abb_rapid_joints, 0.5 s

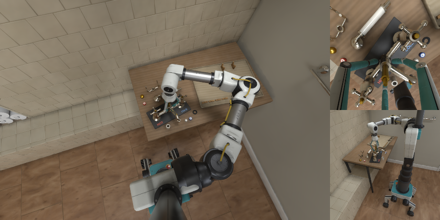R joints 88 52 -90 112 -95 88 41, 451 -164 870, 0 -1 -100, -94 -33 0, 44, tips 0 -29 199, 25 14 200, -25 14 200. Torso joints 317. Base. Camera 84 -25 1816, 34 -10 -93, -30 -95 0
MoveAbsJ [88.2,51.6,-89.6,111.9,-95.1,88.1,41.3], vmax, fine, tool0;
g_MoveTo 44.4;
Set_thumb [0.0,-29.2,199.3];
Set_index [24.6,14.0,199.7];
Set_middle [-24.6,14.1,199.7];
Set_torso [316.6];
Set_base [0.0,0.0,0.0];

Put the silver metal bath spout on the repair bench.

MoveAbsJ [88.0,51.6,-89.6,111.9,-95.3,87.9,41.2], vmax, fine, tool0;
g_MoveTo 12.3;
Set_thumb [0.0,0.1,190.8];
Set_index [-10.9,-6.2,185.9];
Set_middle [9.9,-5.3,186.5];
